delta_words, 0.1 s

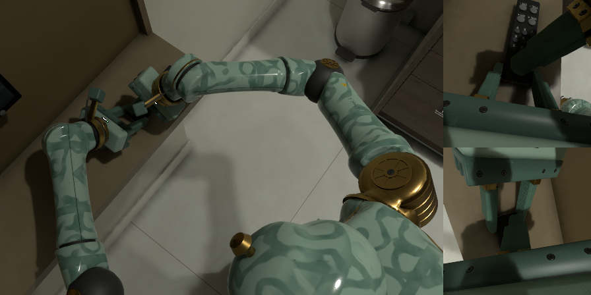R -208 841 409, -68 73 6, -61 -60 51, 0. L -213 870 403, 45 67 59, 80 0 -60, 44. Camera 887, -1 94 35, 100 1 0

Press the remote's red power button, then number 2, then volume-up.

R down 1 tipaway 0 L down 1 near 1 tipaway 0 close 8
